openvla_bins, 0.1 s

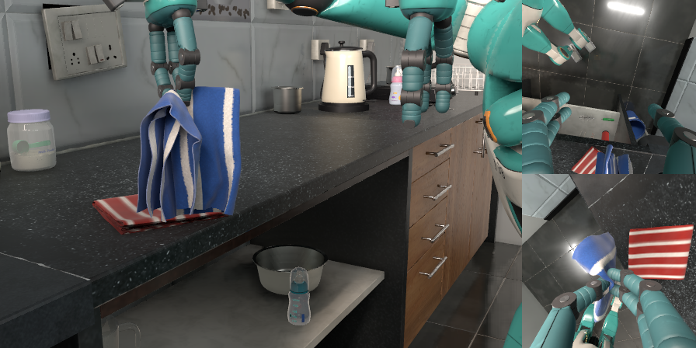R -98 -99 697, 11 99 6, -48 0 88, 0, tips 0 -7 146, 12 6 147, -12 4 147. L 172 -73 600, 2 97 23, -43 22 -88, 110, tips 0 64 145, 12 -63 147, -12 -62 147. Camera 1078, -1 -97 -22

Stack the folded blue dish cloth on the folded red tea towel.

124 132 137 126 128 127 0 128 128 128 128 128 128 128 128 128 128 128 128 128 128 128 223 128 128 128 128 128 128 128 128 128
